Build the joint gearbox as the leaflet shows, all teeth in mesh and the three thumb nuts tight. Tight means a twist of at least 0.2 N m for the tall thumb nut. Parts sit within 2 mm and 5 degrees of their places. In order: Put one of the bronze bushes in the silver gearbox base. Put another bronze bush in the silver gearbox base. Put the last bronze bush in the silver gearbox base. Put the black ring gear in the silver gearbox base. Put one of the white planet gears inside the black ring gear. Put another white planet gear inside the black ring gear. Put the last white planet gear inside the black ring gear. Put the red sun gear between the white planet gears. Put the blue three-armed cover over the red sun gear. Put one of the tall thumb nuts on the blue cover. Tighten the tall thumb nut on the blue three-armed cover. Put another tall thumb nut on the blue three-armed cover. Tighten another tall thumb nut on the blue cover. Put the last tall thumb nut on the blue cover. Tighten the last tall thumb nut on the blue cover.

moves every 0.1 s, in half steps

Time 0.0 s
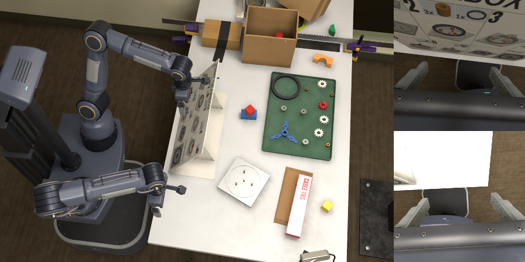C564 R451899372500600500486500401110e376828352 L472900474500600500486500401110e400829501

R497498499 L497498499
R497496499 L498496501
R498488501e502490499 L498488501e502490499
R498478501e503478501 L497478499e502478499
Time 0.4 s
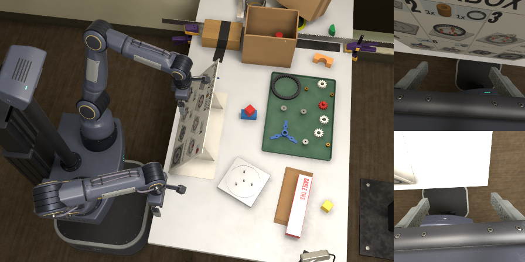C564 R451898372500600500486500401110e376827351 L472898474500600500486500401110e400828501

R497468499e501466502 L497466499e500466500
R497460499e500462500 L497458499e500462500
R498448501e500458500 L498450501e500458500
R500448500e500458500 L500448500e500458500
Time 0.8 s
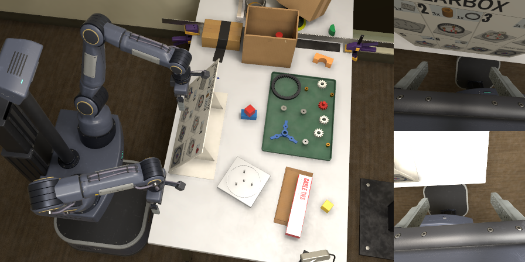C564 R451888372500600500486500401110e376819352 L472889474500600500486500401110e399820501

R500454500e500460500 L500454500e502460499
R497458499e500460500 L497458499e502460499
R497458499e500460500 L497458499e500460500
R497460499e502460499 L497460499e500460500
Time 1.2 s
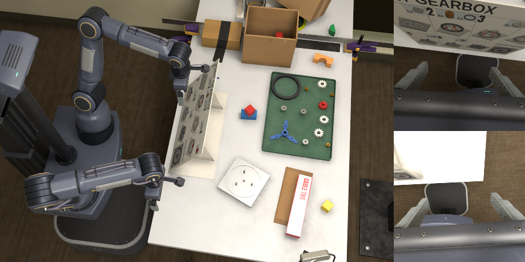C564 R451879372500600500486500401110e376810352 L472880474500600500486500401110e399811501

R498460501e502460499 L498460501e502460499
R498460501e501458502 L498460501e503458501
R498458501e501456502 L497456499e503458501
R497456499e500458500 L497456499e502458499
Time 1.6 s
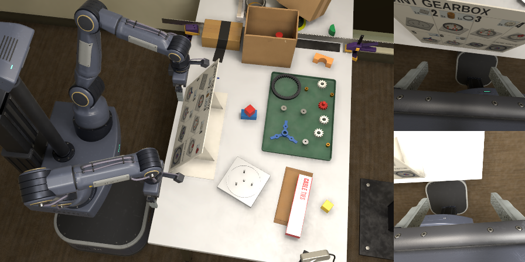C564 R451870372500600500486500401110e376802352 L472871474500600500486500401110e399802501

R497458499e502458499 L498458501e502458499
R497458499e502458499 L498458501e502458499
R498454501e501458502 L497454499e502458499
R498458501e501458502 L499458498e502458499
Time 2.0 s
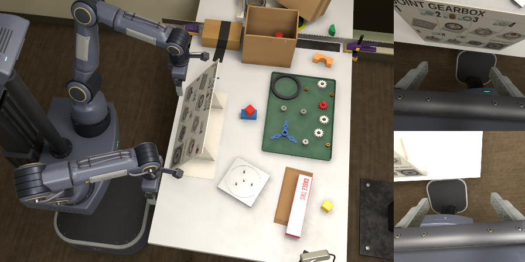C564 R451861372500600500486500401110e376792352 L472862474500600500486500401110e399793501

R497460499e502458499 L497458499e503460501
R499458498e502458499 L497458499e501458502
R498456501e500458500 L498456501e500458500
R498456501e500458500 L498456501e502458499
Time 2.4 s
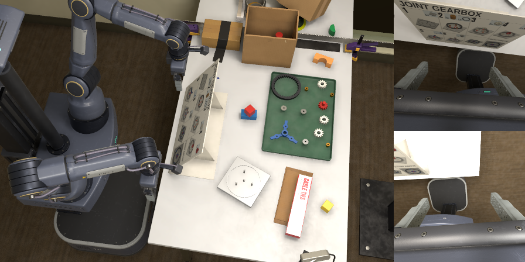C564 R451852372500600500486500401110e376783352 L472853474500600500486500401110e399784501

R497460499e500458500 L498460501e502458499
R497466499e503458501 L497466499e502458499
R498474501e503464501 L497474499e503464501
R497486499e503482501 L497486499e503482501
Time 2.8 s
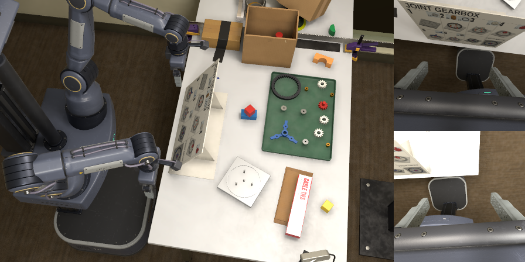C564 R451846372500600500486500401110e376775352 L472846474500600500486500401110e400776501

R497494499
hold
hold
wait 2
B500501498
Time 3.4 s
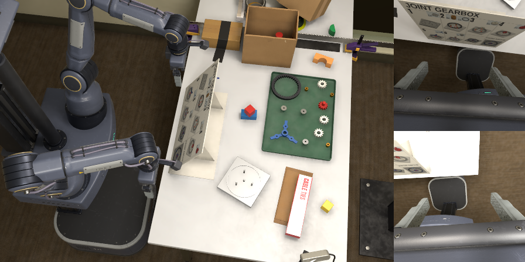C564 R451846372500600500486500401110e376774352 L472846474500600500486500401110e400775501

B499503494
B497507487
B496511481
B495516473
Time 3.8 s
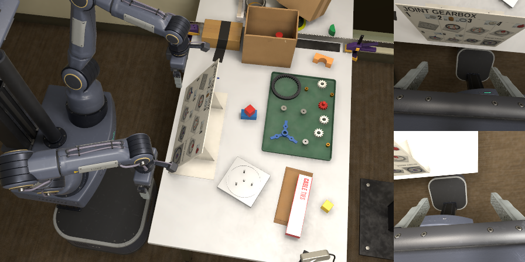C564 R447846372500600500482500402110e373774354 L473846472500600500482500402110e401775503

B494520466
B493523460
B492525455
B491529449
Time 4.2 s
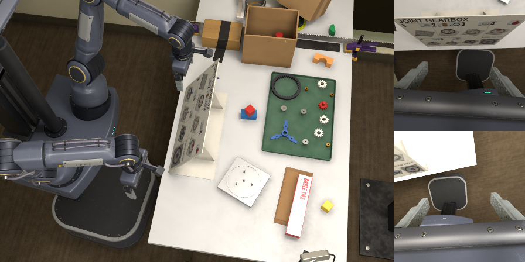C564 R438846371500600500469500405110e363774362 L476846468500600500470500405110e408775507

B490532443
B489535439
B489538434
B488541428
